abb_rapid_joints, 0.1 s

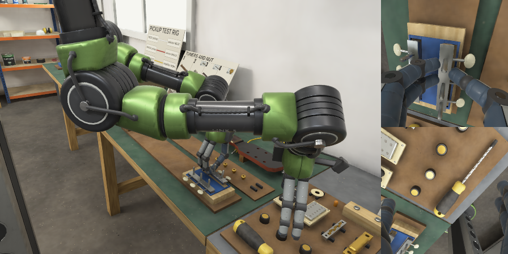R joints 42 2 93 40 -92 96, 425 -441 130, 0 0 -100, -72 -69 0, 126, tips 0 -75 146, 12 74 147, -12 74 147. L joints -48 24 52 -22 -62 -121, 436 -157 56, -26 -1 -96, 96 6 -26, 10, tips 0 14 144, 12 -13 146, -12 -13 147. Torso joints 842. Base. Camera 13 -708 505, 49 77 -42, 85 -53 2
T_ROB_R: MoveAbsJ [42.5,2.1,93.1,39.8,-91.5,96.4], vmax, fine, tool0;
T_ROB_R: g_MoveTo 126.1;
T_ROB_R: Set_thumb [0.0,-74.9,145.6];
T_ROB_R: Set_index [11.5,73.7,146.7];
T_ROB_R: Set_middle [-11.5,73.7,146.7];
T_ROB_L: MoveAbsJ [-47.7,24.0,52.5,-21.7,-62.1,-121.2], vmax, fine, tool0;
T_ROB_L: g_MoveTo 10.1;
T_ROB_L: Set_thumb [0.0,13.9,144.3];
T_ROB_L: Set_index [11.5,-13.4,146.1];
T_ROB_L: Set_middle [-11.5,-13.1,146.5];
Set_torso [842.2];
Set_base [0.0,0.0,0.0];

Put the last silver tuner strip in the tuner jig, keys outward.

T_ROB_R: Set_thumb [0.0,-74.8,145.6];
T_ROB_R: Set_index [11.5,73.6,146.8];
T_ROB_R: Set_middle [-11.5,73.6,146.8];
T_ROB_L: MoveAbsJ [-47.5,24.4,51.0,-21.7,-60.7,-121.0], vmax, fine, tool0;
T_ROB_L: g_MoveTo 0.0;
T_ROB_L: Set_thumb [0.0,-4.2,136.3];
T_ROB_L: Set_index [11.5,1.8,139.1];
T_ROB_L: Set_middle [-11.5,3.0,139.4];
